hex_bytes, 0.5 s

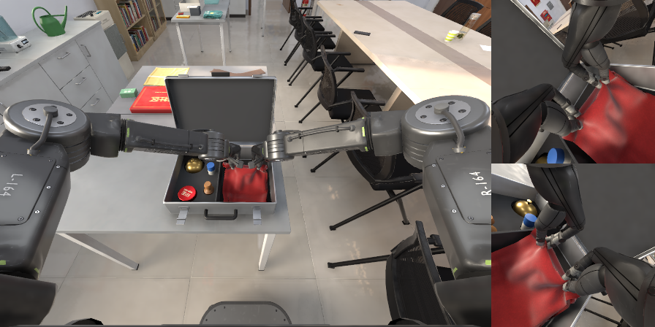R 43 535 439, 0 100 0, -37 0 93, 0, tips 13 31 106, 22 40 105, 6 42 107, -8 36 47, -18 35 43. L -39 534 440, 0 100 0, -38 0 -92, 1, tips 12 -29 105, 18 -43 106, 3 -42 105, -8 -36 47, -18 -35 43. Base. Head 0 50. Camera 1423, 0 77 64, 100 0 0

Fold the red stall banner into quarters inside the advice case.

7759599C1800800800FFF8008008008008008008008008008008008008008008007676A59C7800800800FFF800800800800800800800800800800800800800800800800800800800800
